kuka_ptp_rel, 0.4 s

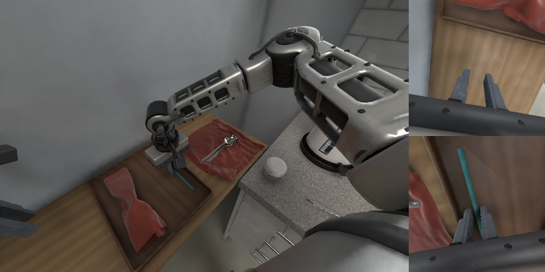R joints 96 18 -115 99 -87 66 56, 405 -40 20, 0 0 -100, -40 92 0, 15. L joints 81 77 -80 132 -90 85 -12, 329 258 112, 5 -12 -99, -92 -40 0, 26. Torso joints 476. Base. Head -22 45. Camera 115 -31 441, 66 -27 -71, -37 -93 0

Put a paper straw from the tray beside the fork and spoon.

R: GRIP(6.9)
